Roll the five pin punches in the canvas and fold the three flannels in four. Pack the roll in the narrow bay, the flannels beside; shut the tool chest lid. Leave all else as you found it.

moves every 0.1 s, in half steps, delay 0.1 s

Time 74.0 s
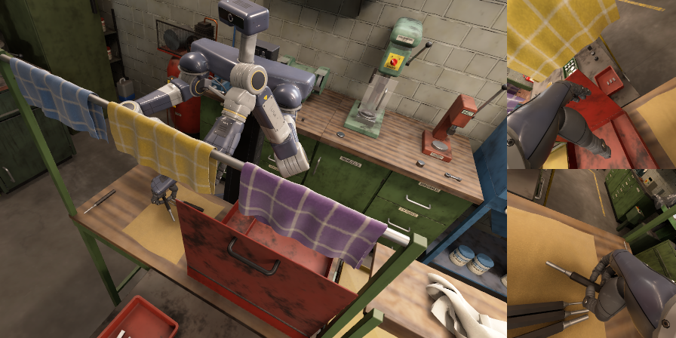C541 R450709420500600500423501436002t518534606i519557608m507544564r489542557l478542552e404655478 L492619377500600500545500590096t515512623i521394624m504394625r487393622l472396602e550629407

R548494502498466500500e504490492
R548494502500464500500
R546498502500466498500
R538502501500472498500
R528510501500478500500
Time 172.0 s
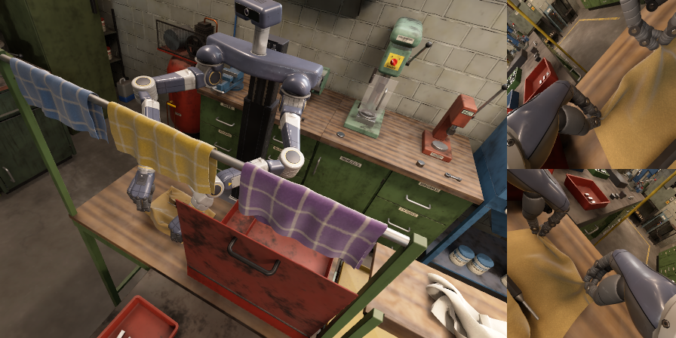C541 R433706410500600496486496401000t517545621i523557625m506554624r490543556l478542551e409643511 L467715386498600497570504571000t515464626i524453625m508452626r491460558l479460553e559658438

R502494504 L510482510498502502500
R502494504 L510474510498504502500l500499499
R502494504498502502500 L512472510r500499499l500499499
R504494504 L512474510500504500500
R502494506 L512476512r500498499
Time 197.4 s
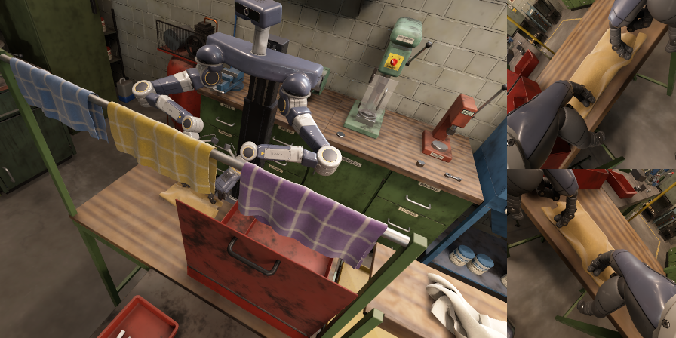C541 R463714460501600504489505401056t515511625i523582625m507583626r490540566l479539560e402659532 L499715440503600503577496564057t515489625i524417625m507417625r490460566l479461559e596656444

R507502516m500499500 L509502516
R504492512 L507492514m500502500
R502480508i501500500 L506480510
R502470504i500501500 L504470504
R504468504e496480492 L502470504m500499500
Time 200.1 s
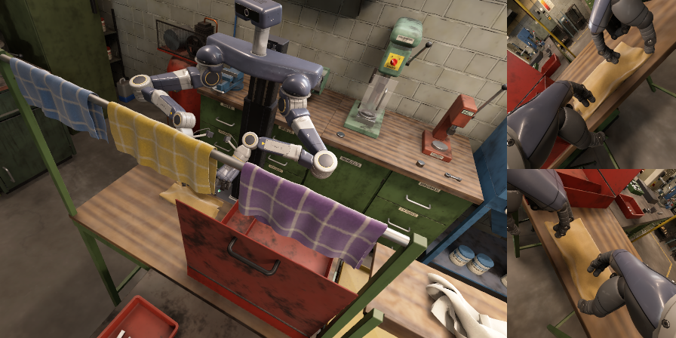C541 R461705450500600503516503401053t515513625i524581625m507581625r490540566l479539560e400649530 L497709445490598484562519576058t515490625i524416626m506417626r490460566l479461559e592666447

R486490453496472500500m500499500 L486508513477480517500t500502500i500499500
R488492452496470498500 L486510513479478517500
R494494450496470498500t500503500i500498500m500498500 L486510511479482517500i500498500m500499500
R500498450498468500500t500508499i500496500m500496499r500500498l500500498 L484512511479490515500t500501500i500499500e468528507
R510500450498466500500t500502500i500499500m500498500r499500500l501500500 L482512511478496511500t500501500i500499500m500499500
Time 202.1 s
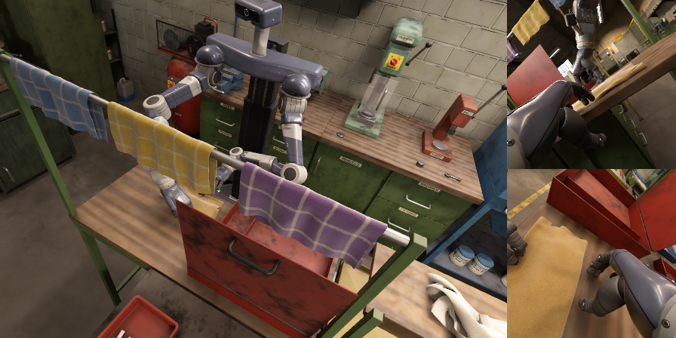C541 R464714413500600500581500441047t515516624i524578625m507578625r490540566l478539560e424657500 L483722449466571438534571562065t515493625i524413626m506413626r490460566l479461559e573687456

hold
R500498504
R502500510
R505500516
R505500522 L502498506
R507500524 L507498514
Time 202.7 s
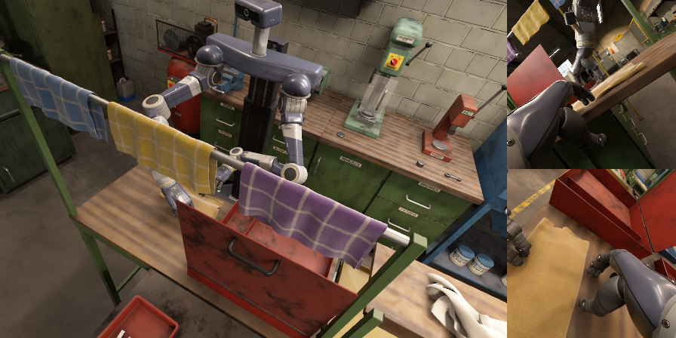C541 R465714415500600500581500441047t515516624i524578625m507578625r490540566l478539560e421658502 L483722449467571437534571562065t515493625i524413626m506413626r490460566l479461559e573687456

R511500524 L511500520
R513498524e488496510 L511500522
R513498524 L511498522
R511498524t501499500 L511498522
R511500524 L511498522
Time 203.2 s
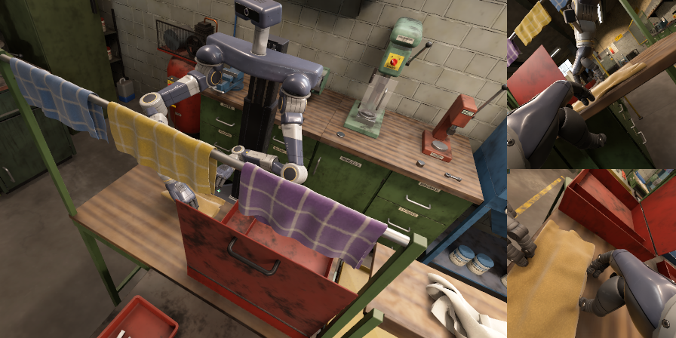C541 R467714420500600500581500441047t514516624i523578625m507578625r490540566l478539560e418658506 L486722453466570438534571562065t515493625i524413626m506413626r490460566l479461559e573688457

R511500524i501499500 L511496524496500502500t500497500i500501500m500502500
R511500522 L513490526486500507500t501485499i499507500m500507499r500500498l500500499
R509500520 L513486526480500511500t500496500i500504500m500505500r500500501l501500500
R509500518 L513486524478500511500t500497500i500504500m500505500r500500501e501516518
R509500516t502500500 L511486520480500511500t500499500i500505500m500505500l500500501e511520524
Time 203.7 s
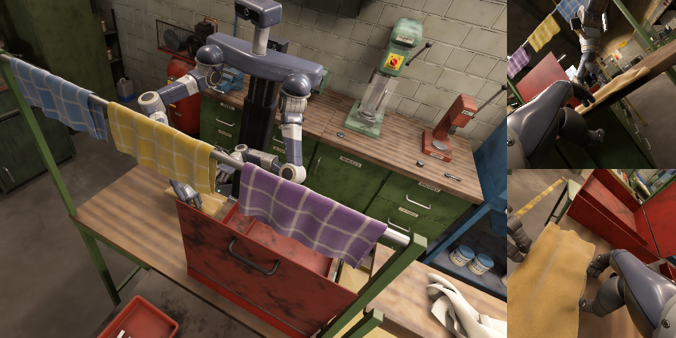C541 R470714426500600500581500441047t514516624i524577625m507578625r490540566l478539560e415658509 L489719460462560429529580552053t515486624i524418626m506419625r490460566l479461559e572691460

R508500512 L509488516486500509500i500505500m500504500e511516520
R506500508 L506494510490500504500t500492499m500504499r500500499l500500499e507510514
Ri500501500 L502498506t500499500m500501500r499500500l500499500e502504506
Ll500499500
Ll500500501
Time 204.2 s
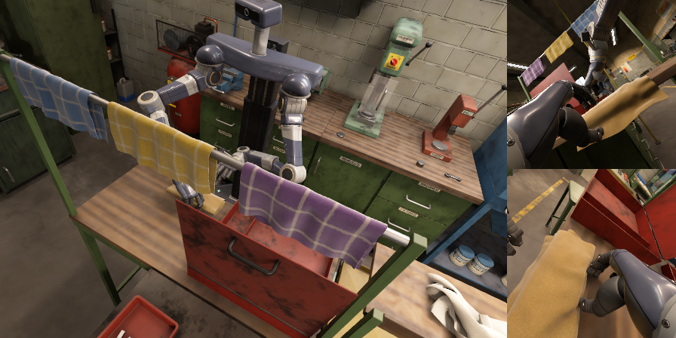C541 R471714427500600500581500441047t515516624i524578625m507578625r490540566l478539560e415659510 L490718462460553425525585546044t515482624i524423626m506423625r490460566l479460559e573693463

hold
Lr501500500
hold
hold
hold
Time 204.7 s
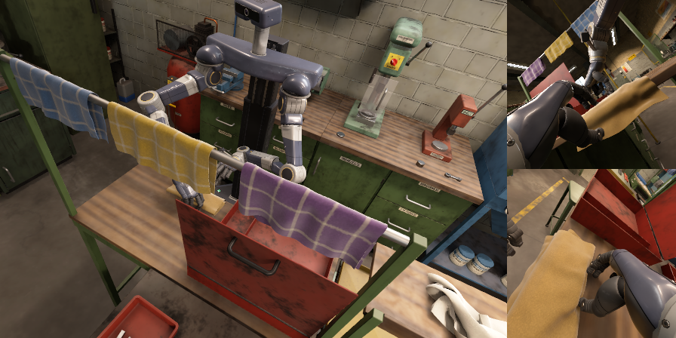C541 R471714427500600500581500441047t515516624i524578625m507578625r490540566l478539560e415659510 L490718462460553425525585546045t515483624i524423626m506423625r490460566l479461560e573693463

hold
hold
hold
hold
hold
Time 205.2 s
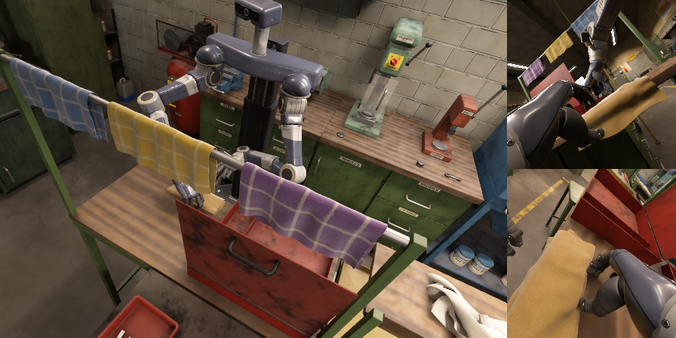C541 R471714427500600500581500441047t515516624i524578625m507578625r490540566l478539560e415659510 L490718462460553425525585546045t515483624i524423626m506423625r490460566l479461560e573693463

hold
Ri499500500
L500498500498500502500t500499500i500501500
L498498494494500504500t500494499i500503499m500503499r500500499l500500499
L494498488488500506500t500496500i500504500m500504500r499500500
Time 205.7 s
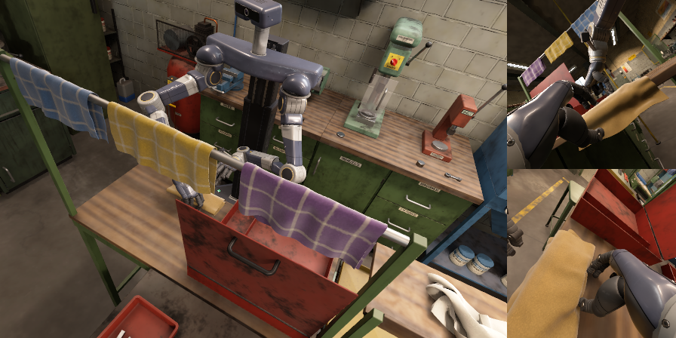C541 R471714427500600500581500441047t515516624i523578625m507578625r490540566l478539560e415659510 L490717462459551425525586545044t515483624i524423626m506423625r491460566l479461560e573693463

Ri501500500 L489498480480500511500t500493499i500504499m500503499r500500499e502508510
L487498474476500513500t501484497i499508499m500507499r500500497l500500497e507512520
Rt500500501 L487496472476500513500t500499500i500501500m500501500r500500501l501500500e503510516
L487496474480500511500t500493499i500505500m500505500r500500499l500500499e501510514
L489498478486500507500t499506502i501500501m500501501r500500502l500500502e500506508
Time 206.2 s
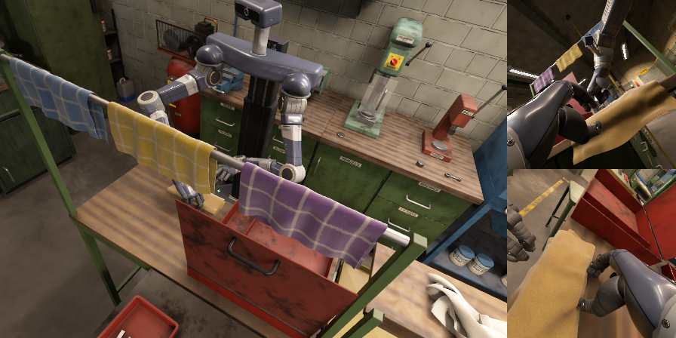C541 R471714427500600500581500441047t515516625i524578625m507578625r490540566l478539560e415659510 L486716455455532417515595528027t516471623i523430625m506429624r490460565l479461558e574696466

L491498482492500504500t500496500i500502500m500502500r500499500l500499500
L493496486496500502500t500504501i500499500m500499500r500500501l500500501
Rt501500499 L496496490496500502500i500501500m500500501
L498498496m500500501
hold
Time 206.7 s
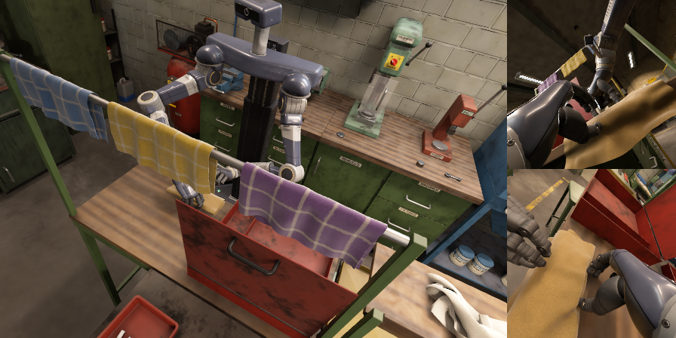C541 R471714427500600500581500441047t515516625i524578625m507578625r490540566l478539560e415659510 L484715450454525415512597522027t515474624i524432625m506431625r490460566l479461559e573696467

hold
Li500499500
hold
R502500504
R504500508
R504498512
R507498514
R509500516
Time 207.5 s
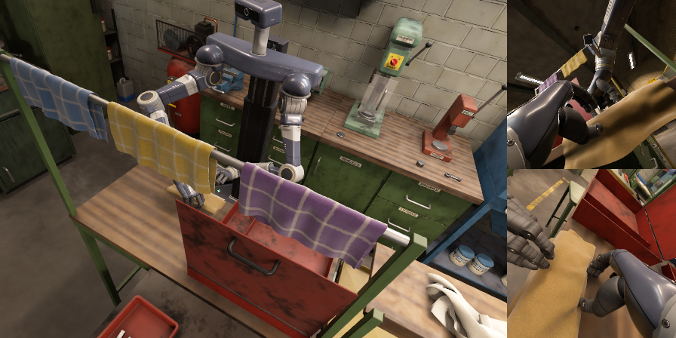C541 R471714429500600500581500441047t515516624i524578625m507578625r490540566l478539560e414659511 L484715450454525415512597522028t515474624i524431625m506431626r490460566l479461559e573696467

R511500518
R509500518e494494504
R509500518
R509498516
R511500518
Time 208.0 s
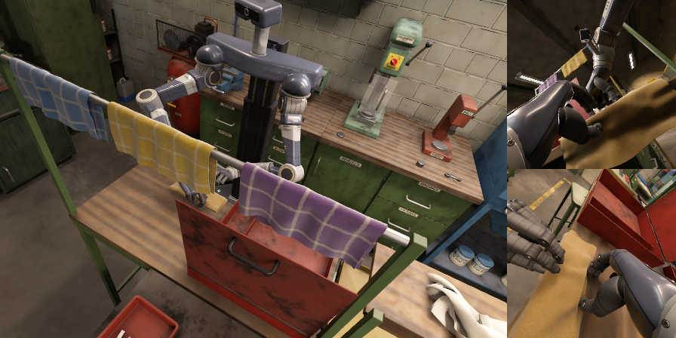C541 R474714433500600500581500441047t515516624i524578625m507578625r490540566l478539560e412658513 L484715450454525415512597522028t515474624i524431625m506431626r490460566l479461559e573696467

R509500516
R506500512t501499501
R504500508 Lt500499500
R502500506
hold
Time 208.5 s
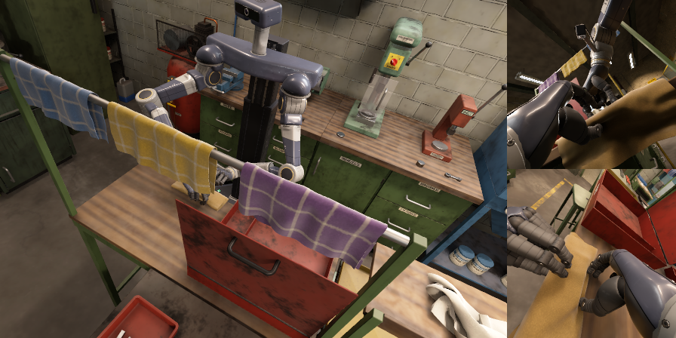C541 R475714435500600500581500441047t514516625i524578625m507578625r490540566l478539560e411658514 L484716450454525415512597522031t515477625i524431625m506431626r490460566l479461559e573696467

Lt500497500
Rt502498500i500501501
Lt500496500
hold
Lt500496499
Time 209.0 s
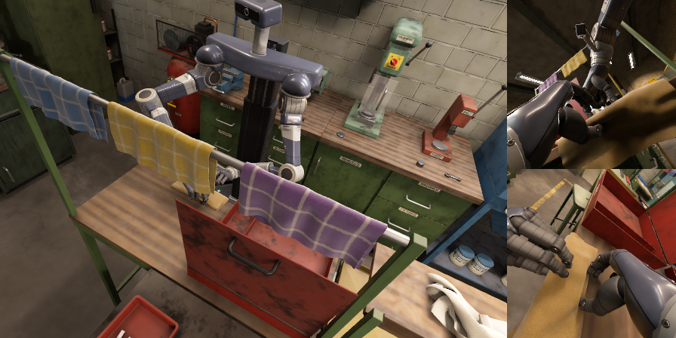C541 R475714435500600500581500441047t515516625i523578626m507578625r490540566l478539560e411658514 L484716450454525415512597522030t515477625i524431625m506431626r490460566l479461559e573696467

Ri501500500 Lt500495499
Rt502498499
Ri501500499
hold
Rt502499500 Lt500498500i500504500m500506500
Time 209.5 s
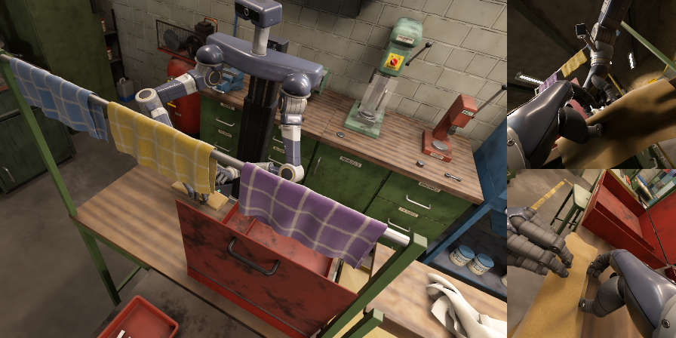C541 R475714435500600500581500441047t515515624i524577625m507578625r490540566l478539560e411658514 L484716450454525415512597522029t515476625i524431625m506431626r490460566l479461559e573696467

Ri500501500 Lt500499500
Rt502499501 Li500504500m500506500
Lt500497499i500499500m500501499
Ri501501500 Lt501488497i499503499m500504498r500500499l500500499
Lt500494500i500503500m500501500r500500501l501500500
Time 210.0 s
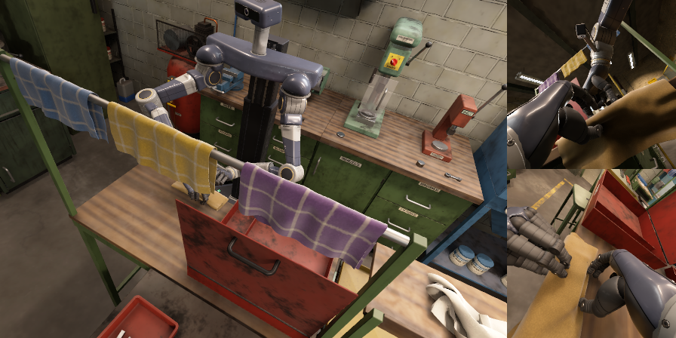C541 R475714435500600500581500441047t515515624i523578625m507578625r490540566l478539560e411658514 L484716450454525415512597522025t515476625i524435625m506438625r490460566l479461559e573696467

Lt500495499i500501500m500501500r500500501
Rt501499500 Lt501486496i499506498m500506498r500499498l500500499
Lt500497500i501500500m500501500r499500500l500500501
Lt501488497i500505499m500504498r500500499l500500499
Rt501500500 Lt502479493i499508498m499510496r500500497l500500498
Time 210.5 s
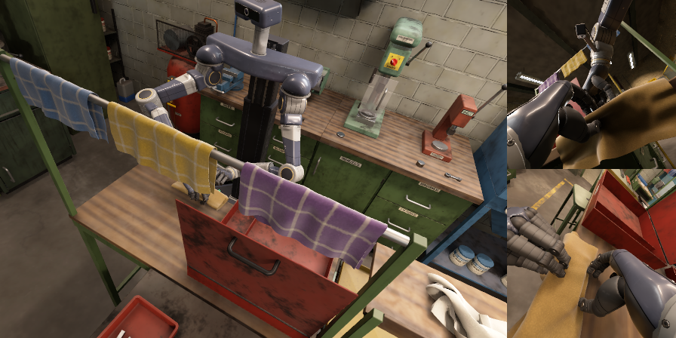C541 R475714435500600500581500441048t515515624i524578625m507578625r490540566l478539560e411658514 L484715450454525415512597522014t515469624i523439624m506440625r490460565l479461559e573696467

Lt503474490i498511496m499512495r500500497l501500497
Ri500501501 Lt503474489i498512496m499513494r500500497
Lt503473489m500514494r500500497l501499498
Ll500500498
Lt503472488i498513495m499515493r500500497l500500498
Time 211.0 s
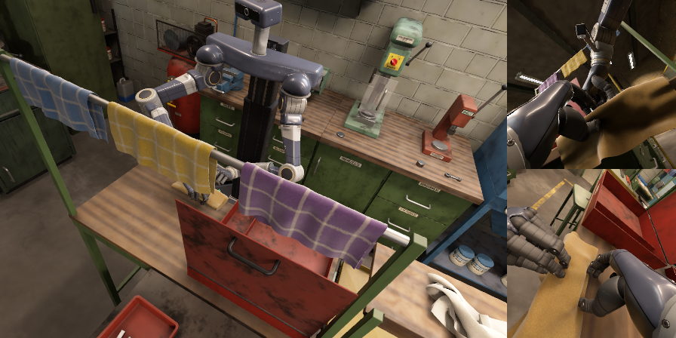C541 R475714435500600500581500441047t516516624i524578626m507578625r490540566l478539560e411658514 L484715450454525415512597522011t515467623i523441625m507441625r490460561l479460555e573696467

Li498514495r500499497l500500498
Rt500499501 Ll500499498
Lr500499498l500499498
Ri500500499 Lt503471488
Lm499516493r499499499l500499499
Rt501500500 Ll500499499
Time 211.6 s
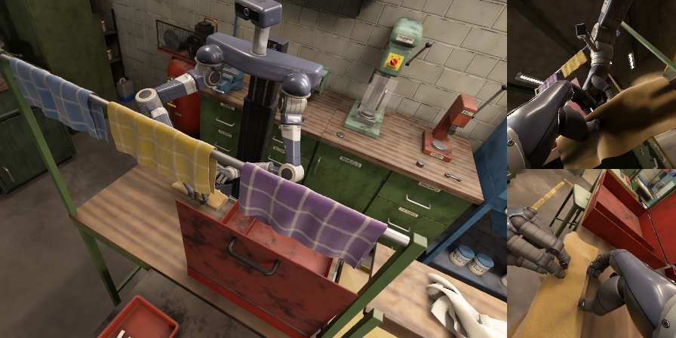C541 R475714435500600500581500441047t515516625i524577625m507578625r490540566l478539560e411658514 L484715450454525415512597522011t515467623i524441625m505441625r490459557l478459552e573696467

Rt501500499i500501500 Lr500499499
Lr500499499
Lr500499499
hold
hold
R496494496 L500496500504500498500
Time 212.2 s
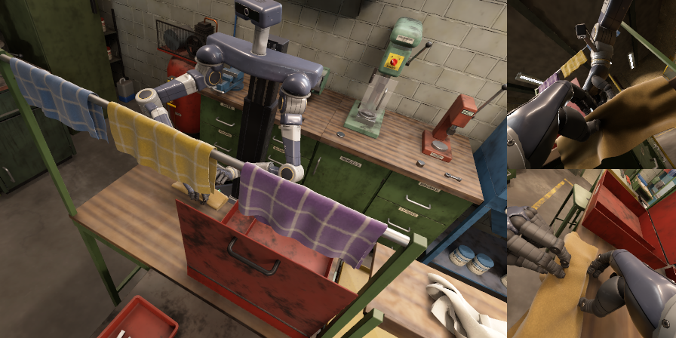C541 R475714435500600500581500441047t515516624i523578625m507578625r490540566l478539560e411658514 L484715450454526415512597523011t515467623i524441625m504441625r490457556l478458551e573696467

R490490488 L500492500508500496500
R481484481 L500486498510500496500
R473480477t499500500 L498482498512500494500
R465476481500504500500 L498482498516500491500i497514495
R457472484500506500500 L498484496518500491500
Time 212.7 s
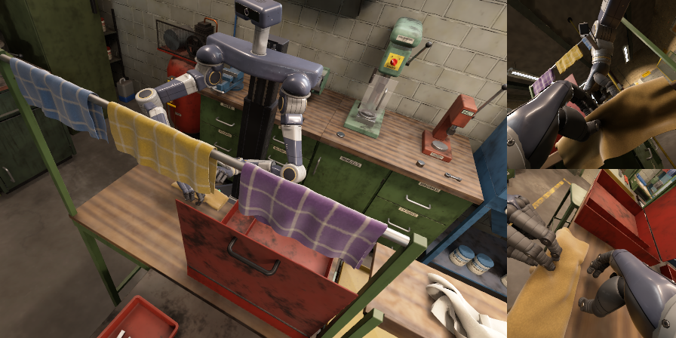C541 R469710430500600500580500440047t515516624i523578625m507578625r490540566l479539560e412657513 L484713450456537418518593533011t515467624i524442625m504442625r490457556l478458551e575694465

R451470486500506500500 L498486496520500489500
R452470490500504500500e490480504 L498484494520500489500t503469487i498514494m501515493
R452470492500504500500 L496484494520500491500
R450470490500506502500 L496484492520500491500
R452474496500506502500 L496484490520500489500
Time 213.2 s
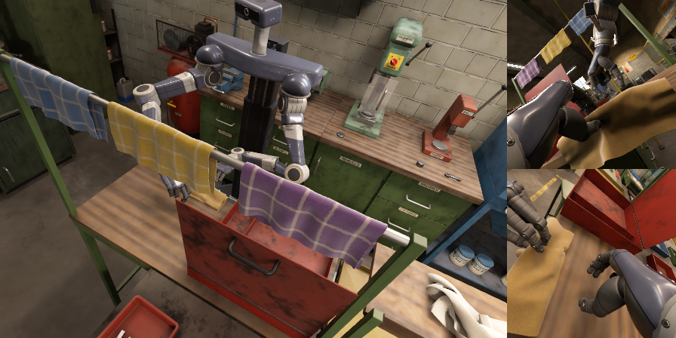C541 R455702427500600501577500437047t515516624i524578625m507578625r490540566l479539560e409652514 L483710448461556427526583550011t515468624i524442625m505442625r490457556l478458551e579692463

R456478502500506500500 L496484488520500489500
R460482510500506500500 L494486488520500489500
R461486516498506500500 L491486486520500489500
R463488519500506500500e485492523 L491486486520500491500
R463488519500506500500e485490521 L491486484520502491500
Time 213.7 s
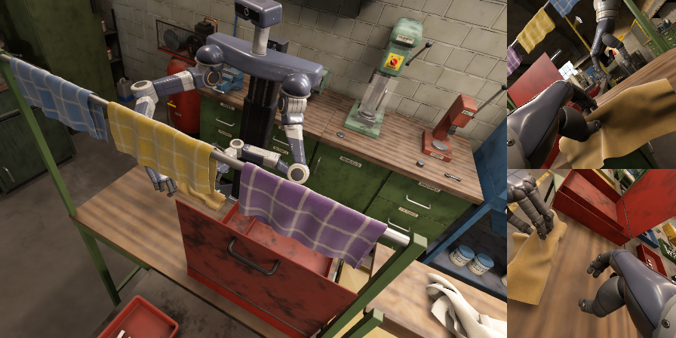C541 R444698429500600500573500432047t515516624i523578625m507578625r490540566l479539560e405651520 L481707444468573439534569564011t515468624i524443625m505442625r490457556l478458551e579692463

R463488517500506500500e487494521 L491486482520502489500m500516492
R463488517500506500500e489496520 L491486482520500489500
R463486517500506500500 L491488482520500489500
R463488517500506500500 L491488484520500489500
R463488517500506500500 L491488482520500491500
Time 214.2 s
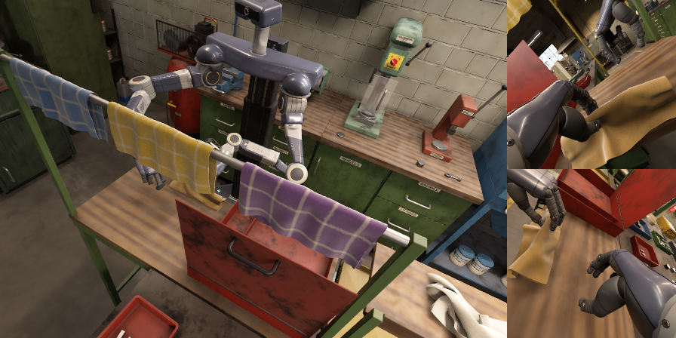C541 R433695434501600500569499428047t515516624i523578625m507578625r490540566l479539560e402649527 L478705439476586455541551576011t515468624i524443625m508442625r490457556l478458551e575692462

R465488517500506502500 L491488482520500491500
R470488513 L495490486516500491500
R480490509500502500500 L498490490510500494500
R492494506 L500494496506500498500
R500498504
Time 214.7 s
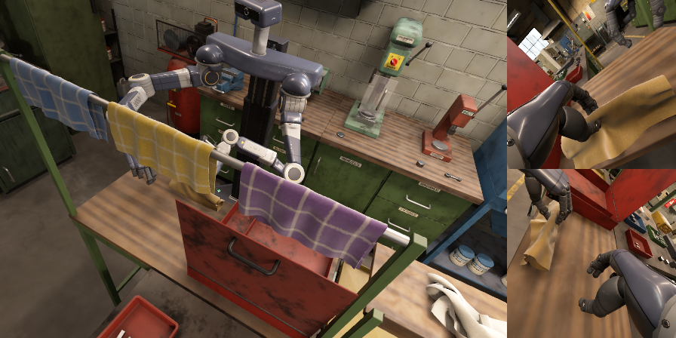C541 R426692437500600500567500426047t515516624i523578625m507578625r490540566l479539560e400649531 L476703436482593467544538581011t515468624i524443625m508442625r490457556l478458551e571690459

L502498502
hold
hold
hold
hold
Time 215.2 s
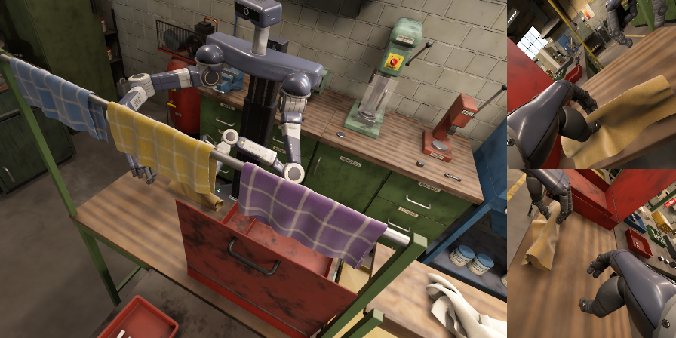C541 R426692437500600500567500426047t515516624i523578625m507578625r490540566l479539560e400649531 L476703436482593467544538581011t515468624i524443625m508442625r490457556l478458551e571690459

R504498502
hold
hold
hold
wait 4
L500494500
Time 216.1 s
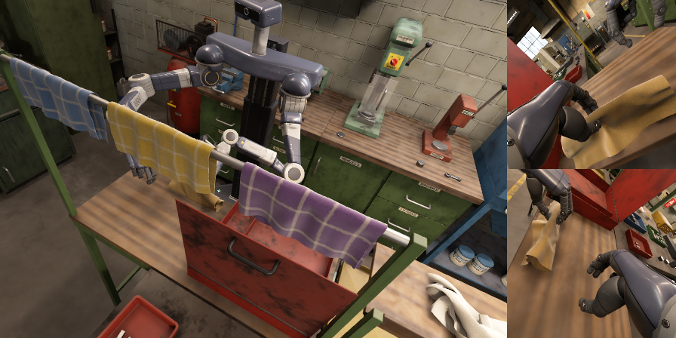C541 R426692437500600500567500426047t515516624i523578625m507578625r490540566l478539560e400649531 L476703436482593467544538581011t515468624i524443625m508442625r490457556l478458551e571690459

L500490498502500498500
L498488496504500498500
L498486494504500498500
L498484492504500498500
L498482492504500498500
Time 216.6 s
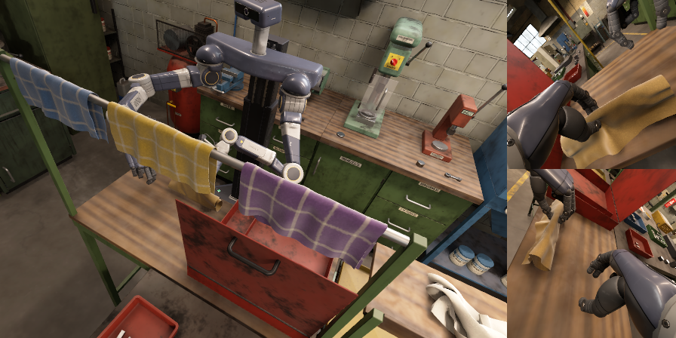C541 R426693437500600500567500426047t515516624i523578625m507578625r490540566l478539560e400649531 L475701435484594469545535582011t515468624i524443625m508442625r490457556l478458551e568688457

R502498502 L496480490504502498500
L496480490506504498500
L496482490506504498500
L496480490504506500500
L498482492502506500500
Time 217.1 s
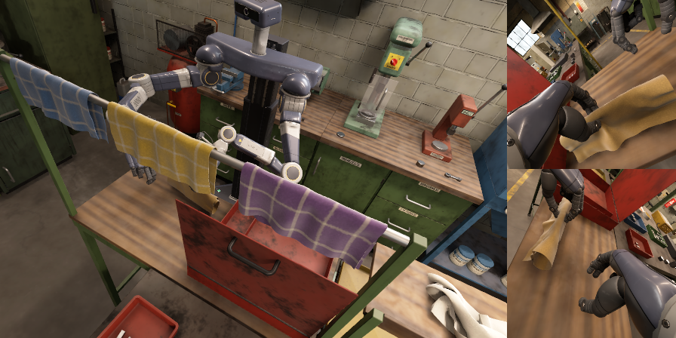C541 R426692437500600500567500426047t515516624i523578625m507578625r490540566l478539560e400649531 L474697432486596474548529583011t515468624i524443625m509442625r490457556l478458551e566685454

L500486494502502500500
hold
L502494502
L502494502500500500500
hold
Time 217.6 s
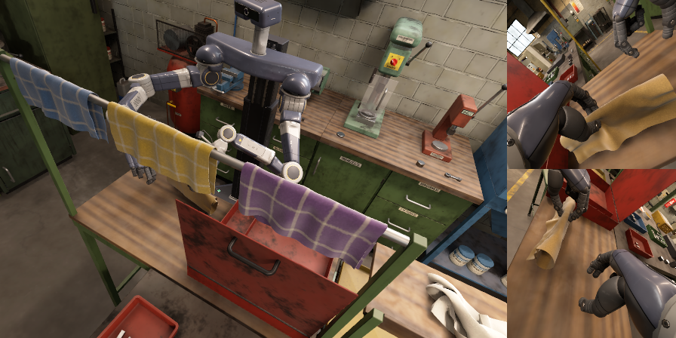C541 R426692437500600500567500426047t515516624i523578625m507578625r490540566l478539560e400649531 L473696431485596476550528582011t515468624i524443625m509442625r490457556l478458551e566684453

hold
hold
hold
hold
hold
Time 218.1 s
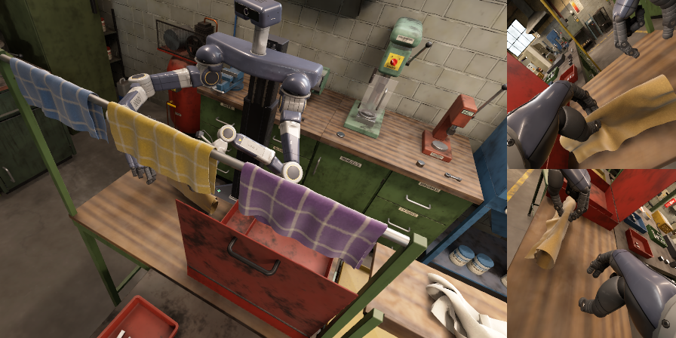C541 R426692437500600500567500426047t515516624i523578625m507578625r490540566l479539560e400649531 L473695431486596476550528582010t515468624i524443625m509442625r490457556l478458551e566684453

hold
hold
hold
hold
hold
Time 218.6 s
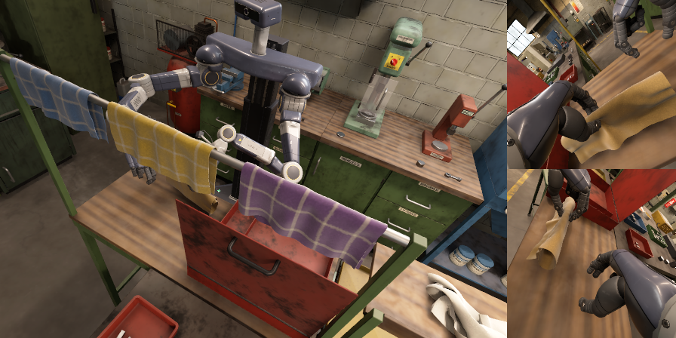C541 R426692437500600500567500426047t515516624i523578625m507578625r490540566l478539560e400649531 L473695431486596476550528582010t515468624i524443625m509442625r490457556l478458551e566684453

hold
hold
hold
hold
hold
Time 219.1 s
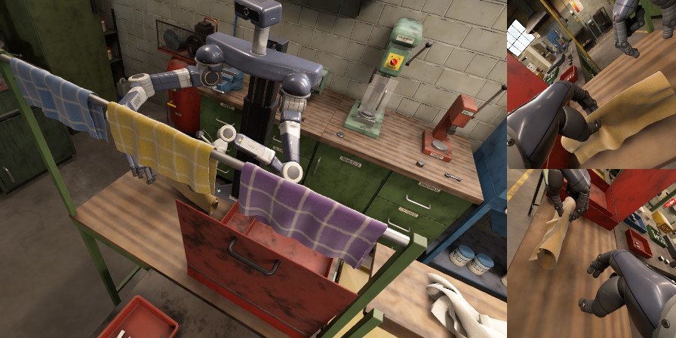C541 R426692437500600500567500426047t515516624i523578625m507578625r490540566l478539560e400649531 L473695431486596476550528582010t515468624i524443625m509442625r490457556l478458551e566684453

hold
hold
hold
hold
hold
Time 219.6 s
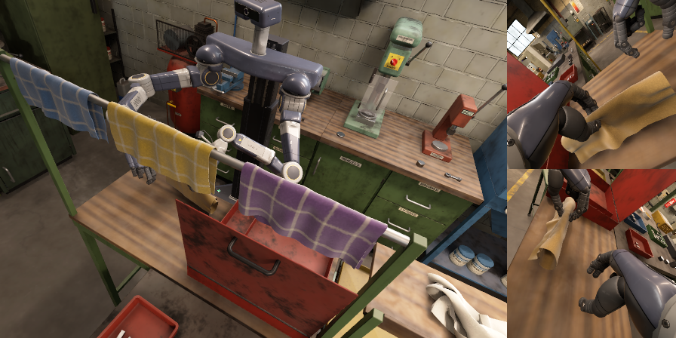C541 R426692437500600500567500426047t515516624i523578625m507578625r490540566l478539560e400649531 L473695431486596476550528582010t515468624i524443625m509442625r490457556l478458551e566684453

hold
hold
hold
hold
hold
hold
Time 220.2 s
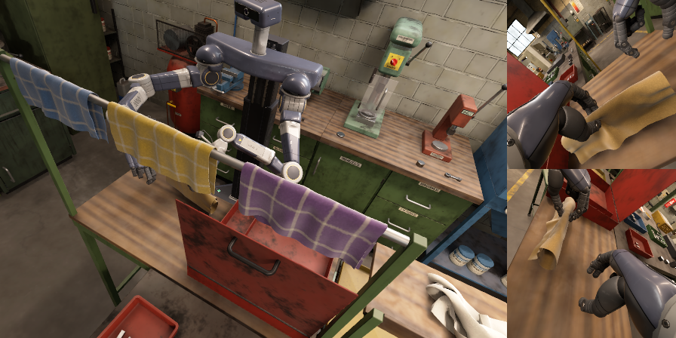C541 R426692437500600500567500426047t515516624i523578625m507578625r490540566l479539560e400649531 L473695431486596476550528582010t515468624i524443625m509442625r490457556l478458551e566684453

hold
hold
hold
hold
hold
hold
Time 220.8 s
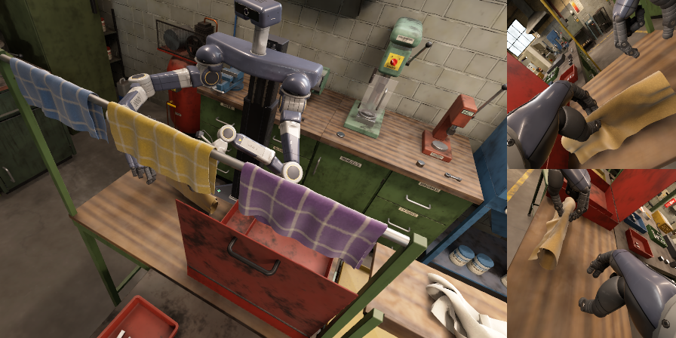C541 R426692437500600500567500426047t515516624i523578625m507578625r490540566l479539560e400649531 L473695431486596476550528582010t515468624i524443625m509442625r490457556l478458551e566684453

hold
hold
hold
hold
hold
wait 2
